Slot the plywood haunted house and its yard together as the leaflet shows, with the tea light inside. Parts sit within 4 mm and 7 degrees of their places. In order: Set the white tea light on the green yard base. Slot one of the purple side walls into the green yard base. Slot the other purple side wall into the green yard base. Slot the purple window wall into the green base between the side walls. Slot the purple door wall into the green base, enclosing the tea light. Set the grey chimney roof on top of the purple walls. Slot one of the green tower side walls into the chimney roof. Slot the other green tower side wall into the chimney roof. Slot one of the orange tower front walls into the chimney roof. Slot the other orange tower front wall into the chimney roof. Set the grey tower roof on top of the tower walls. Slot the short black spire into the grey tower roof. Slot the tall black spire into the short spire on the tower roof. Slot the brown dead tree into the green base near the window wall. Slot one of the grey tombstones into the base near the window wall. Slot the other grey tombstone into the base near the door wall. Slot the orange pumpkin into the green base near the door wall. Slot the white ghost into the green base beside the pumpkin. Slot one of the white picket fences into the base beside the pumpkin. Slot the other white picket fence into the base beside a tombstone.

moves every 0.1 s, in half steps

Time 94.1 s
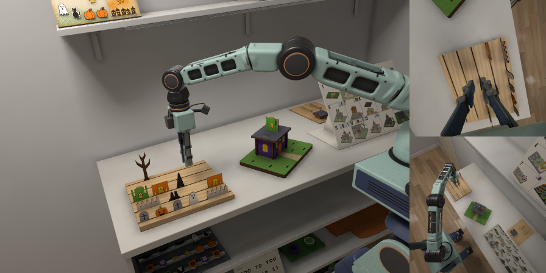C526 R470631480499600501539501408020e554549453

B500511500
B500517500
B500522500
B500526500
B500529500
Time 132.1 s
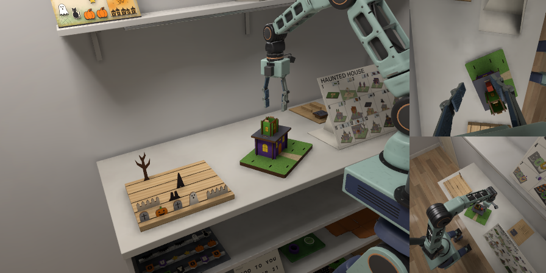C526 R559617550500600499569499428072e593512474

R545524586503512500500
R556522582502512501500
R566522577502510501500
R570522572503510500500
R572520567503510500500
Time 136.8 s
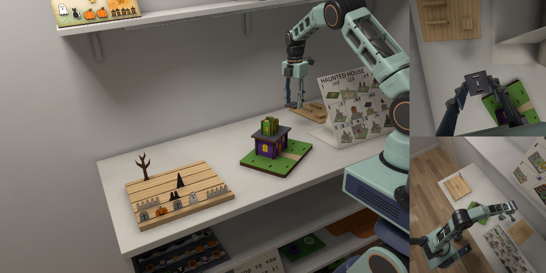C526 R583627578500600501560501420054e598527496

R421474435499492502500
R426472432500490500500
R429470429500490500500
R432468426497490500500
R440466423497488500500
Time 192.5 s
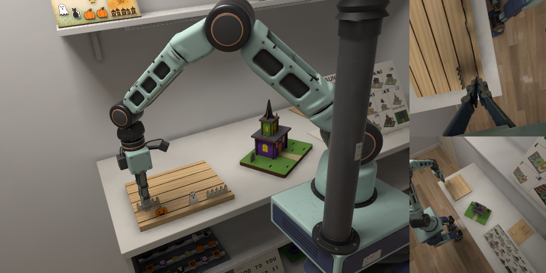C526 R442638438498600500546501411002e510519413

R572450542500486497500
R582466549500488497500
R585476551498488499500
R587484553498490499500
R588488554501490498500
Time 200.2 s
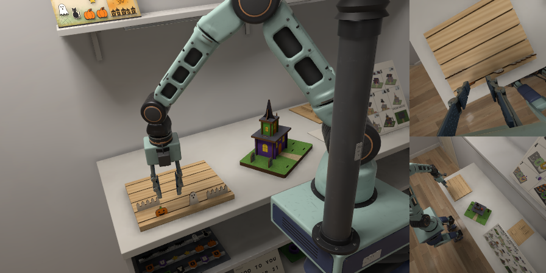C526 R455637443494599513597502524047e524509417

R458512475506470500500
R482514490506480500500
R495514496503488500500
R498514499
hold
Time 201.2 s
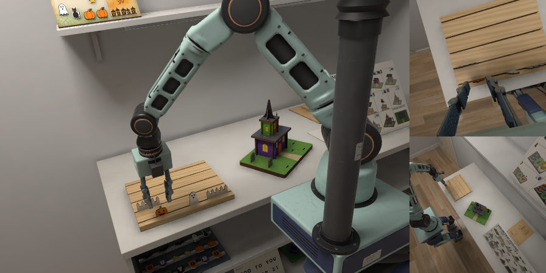C526 R450641439493599515592500540047e519512416

R500532500499502502500
R500540500
R500538500500500500479
R500524500
R500510500
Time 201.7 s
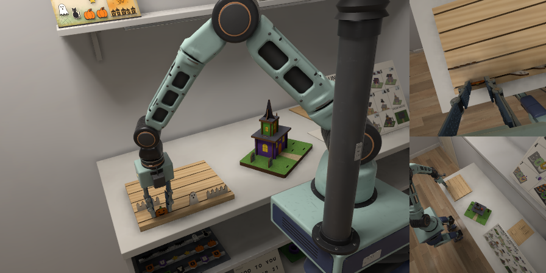C526 R450650439493599515592501540037e514516416

hold
hold
R500502500
hold
hold
R500484500
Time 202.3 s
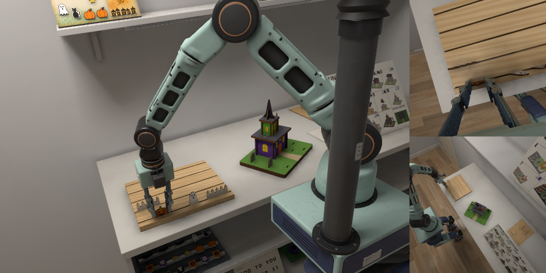C526 R450650439493599515592501540036e514516416

R503464503
R515440507500494500500
R531428516500490500500
R553432530500488500500
R571446540498488499500
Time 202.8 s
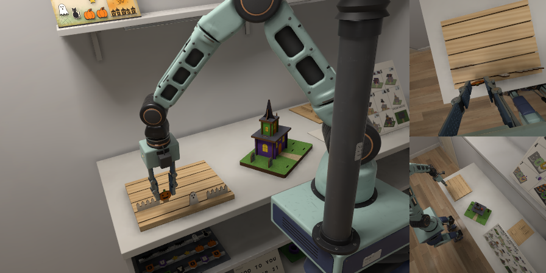C526 R457635442491598515589501546036e527507417

R582458546498490499500
R588468548500492497500
R590478548501492498500
R590484548501492498500
R591488551500494497500
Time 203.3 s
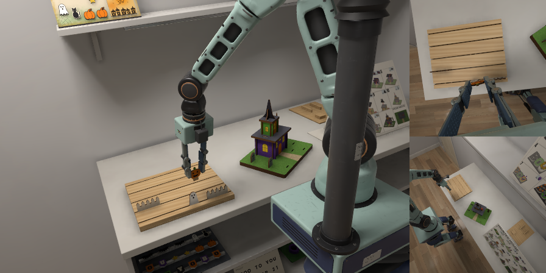C526 R481626455489598514585502553036e548498419

R591490551500496497500
R591492551501494498500
R593494551501494498500
R593496551501496498500
R592496552500496497500
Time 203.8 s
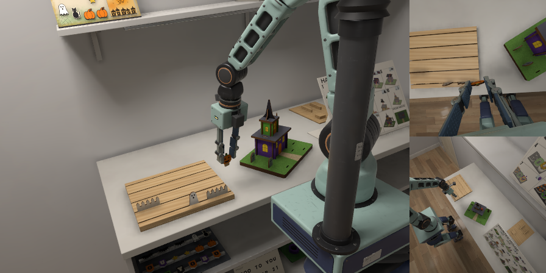C526 R506624469489599513582501558036e562495416

R591494554500494497500
R591494554501492498500
R590494555501494498500
R590494558501494498500
R588494560501492498500
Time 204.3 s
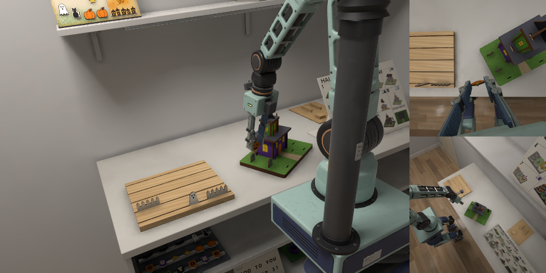C526 R532622484488599512578501562036e568494416

R587492561501492498500
R583490563501492498500
R580492566500490497500
R578492572500488497500
R571494577501488498500
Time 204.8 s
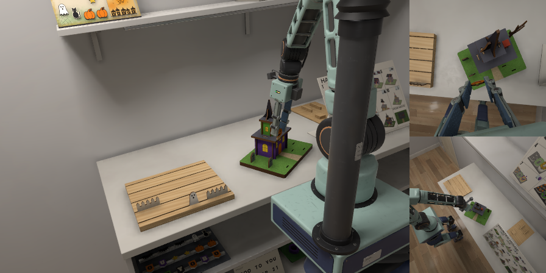C526 R555620502488599511572501570036e567496426

R566502580503490500500
R560516580503490500500
R551542570501490498500
R538566554501490498500
R523582535503490500500e498538577
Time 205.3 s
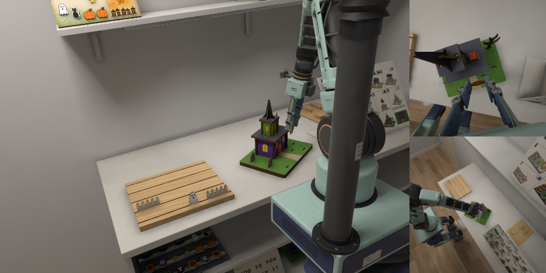C526 R570628521487599509564501577036e566504448

R513586519503494500500
R506570508503498500500
R502546501
R500526497
R497516497
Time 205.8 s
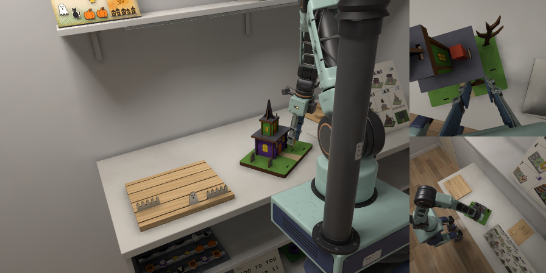C526 R572644524486598510562500578036e567510459

hold
hold
hold
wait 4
R500502500
R501504498
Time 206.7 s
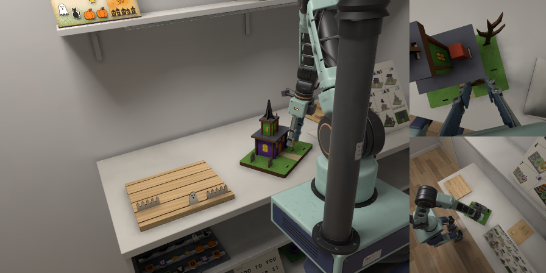C526 R572645524486598511562500578036e567511460

R501506498
R500508500
R500510500
R500512500
R500512500
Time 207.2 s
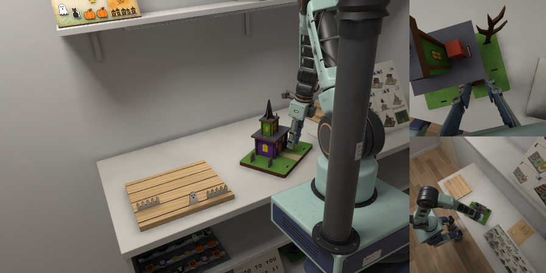C526 R572648523486598511562500578036e567512461

R500512500
R500510500
R500508500
R500506500
hold
R500504500500498500500
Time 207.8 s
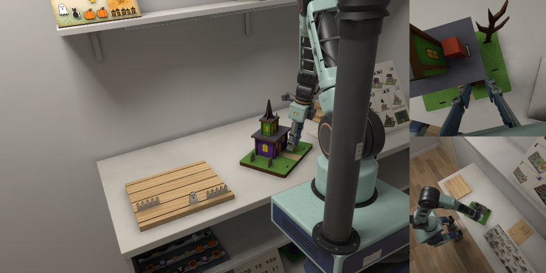C526 R572650523486598511562500578036e568513462

hold
hold
R500500500
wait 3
R500500500500500500514
R500500500500500500506
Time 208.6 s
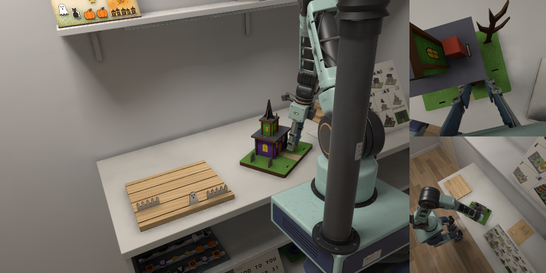C526 R572650523486598511561500579038e568513462

hold
hold
hold
R500486500
R500470500
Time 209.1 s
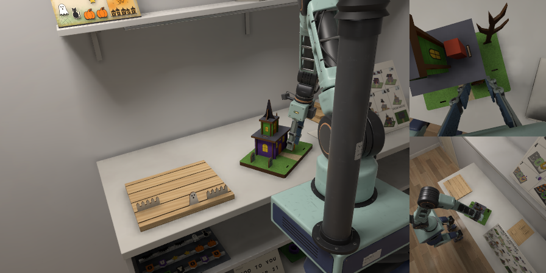C526 R572648524486598511561500579042e568512462

R498442499501496498500
R497416497500492497500
R492402488500484497500
R485404477500478494477
R477420462500476494500
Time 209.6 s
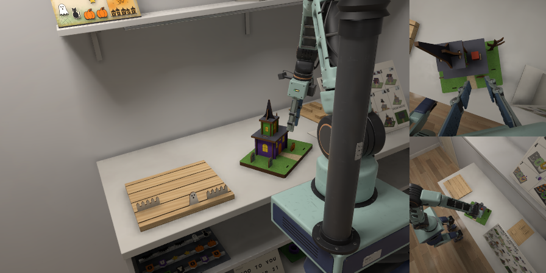C526 R569624520488599510550497586036e567503446

R466444445498474493500
R455476430498472493500
R444498421500470494500
R437510420500470494500
R430512425498472493500
